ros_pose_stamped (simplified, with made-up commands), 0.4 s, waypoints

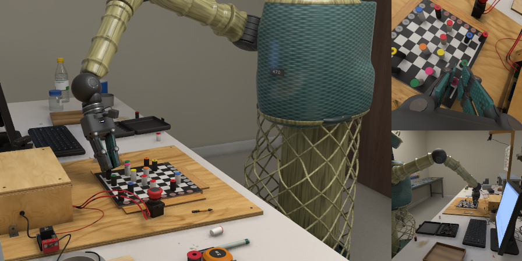R 913 -95 62, 7 49 -87, 99 -14 0, 16. Camera 1755 967 562, -72 -63 -29, -66 75 1
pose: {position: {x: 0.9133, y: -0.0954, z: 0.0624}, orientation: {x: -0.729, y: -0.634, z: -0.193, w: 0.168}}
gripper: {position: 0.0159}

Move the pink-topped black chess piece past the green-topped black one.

pose: {position: {x: 0.9124, y: -0.0951, z: 0.0611}, orientation: {x: -0.729, y: -0.635, z: -0.193, w: 0.168}}
gripper: {position: 0.0309}
